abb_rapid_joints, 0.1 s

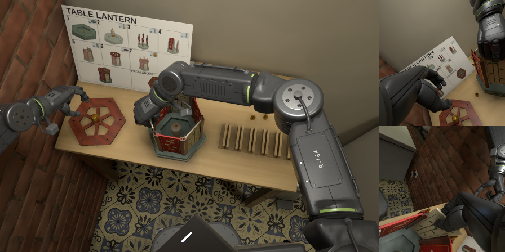R joints 82 6 -105 70 121 -49 -61, 478 111 218, 0 -1 -100, -32 95 -1, 2, tips 12 29 105, 17 43 106, 3 46 104, -11 41 103, -23 42 92. L joints 86 72 -108 98 112 -24 -17, 532 299 260, 3 -27 -96, -88 45 -15, 30, tips 12 -18 105, 20 -60 105, 6 -61 105, -8 -34 55, -18 -33 50. Torso joints 879. Base. Camera 151 25 1063, 34 -3 -94, -9 -100 0
T_ROB_R: MoveAbsJ [82.0,6.4,-105.3,70.1,120.8,-48.7,-61.0], vmax, fine, tool0;
T_ROB_R: g_MoveTo 2.5;
T_ROB_R: Set_thumb [12.2,29.5,105.2];
T_ROB_R: Set_index [17.3,43.1,105.7];
T_ROB_R: Set_middle [3.0,46.0,104.4];
T_ROB_R: Set_ring [-11.1,40.9,102.8];
T_ROB_R: Set_little [-22.8,41.5,92.2];
T_ROB_L: MoveAbsJ [85.9,72.4,-107.7,97.9,112.4,-24.4,-17.0], vmax, fine, tool0;
T_ROB_L: g_MoveTo 29.7;
T_ROB_L: Set_thumb [12.3,-18.2,104.6];
T_ROB_L: Set_index [20.2,-60.3,105.0];
T_ROB_L: Set_middle [5.6,-60.5,105.3];
T_ROB_L: Set_ring [-8.0,-33.5,55.3];
T_ROB_L: Set_little [-18.2,-33.0,49.8];
Set_torso [878.6];
Set_base [0.0,0.0,0.0];

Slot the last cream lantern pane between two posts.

T_ROB_R: MoveAbsJ [77.8,5.1,-105.6,66.5,119.4,-47.5,-63.8], vmax, fine, tool0;
T_ROB_R: g_MoveTo 0.0;
T_ROB_R: Set_thumb [12.5,34.9,104.6];
T_ROB_R: Set_index [17.3,43.2,105.3];
T_ROB_R: Set_ring [-10.5,39.6,101.8];
T_ROB_R: Set_little [-22.7,41.5,92.2];
T_ROB_L: g_MoveTo 29.2;
T_ROB_L: Set_thumb [12.4,-18.7,104.6];
T_ROB_L: Set_ring [-8.0,-33.4,55.3];
T_ROB_L: Set_little [-18.1,-33.0,49.8];
